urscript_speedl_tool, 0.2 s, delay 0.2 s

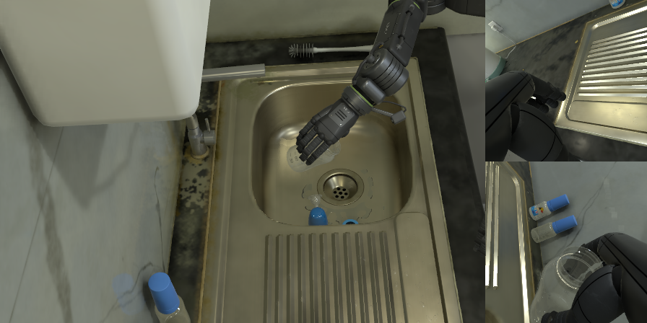R 17 1067 908, -49 87 5, -59 -29 -75, 46, tips 12 12 105, 17 69 105, 4 71 105, -11 65 102, -23 65 92. L 297 996 656, 0 100 0, 73 0 68, 81, tips 13 10 103, 18 -89 104, 3 -90 105, -11 -90 102, -24 -88 86. Camera 1414, -9 76 64, 99 12 0

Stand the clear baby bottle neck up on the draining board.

speedl(in_tool([0.132, 0.036, 0.046, 0.16, 0.68, 0.29]), a=5) # right
rq_move(157) # right
set_thumb([0.000, 0.000, 0.000]) # right
set_index([0.000, 0.000, 0.000]) # right
set_middle([0.000, 0.000, 0.000]) # right
set_ring([0.000, 0.000, 0.000]) # right
set_little([0.000, 0.000, 0.000]) # right
speedl(in_tool([0.000, 0.000, 0.000, 0.00, 0.00, 0.00]), a=5) # left
rq_move(0) # left
set_thumb([0.000, 0.000, 0.000]) # left
set_index([0.000, 0.000, 0.000]) # left
set_middle([0.000, 0.000, 0.000]) # left
set_ring([0.000, 0.000, 0.000]) # left
set_little([0.000, 0.000, 0.000]) # left
